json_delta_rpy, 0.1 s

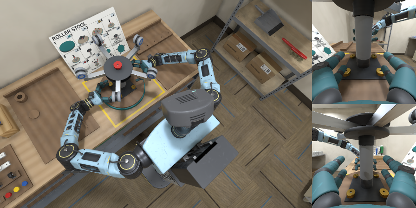R 499 -86 936, 0 97 24, 100 1 0, 85, tips 18 -51 131, 19 51 131, -19 51 131, -19 -51 131. L 506 74 885, -1 -100 0, -100 1 0, 86, tips 18 51 131, 19 -51 131, -19 -51 131, -19 51 131. Base. Camera 36 217 1861, 22 -29 -93, -63 -77 9

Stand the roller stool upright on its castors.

{"right": {"position": {"x": 1.4, "y": 2.7, "z": 0.0}, "grip": 0.77}, "left": {"position": {"x": 0.6, "y": -0.2, "z": 0.2}}}
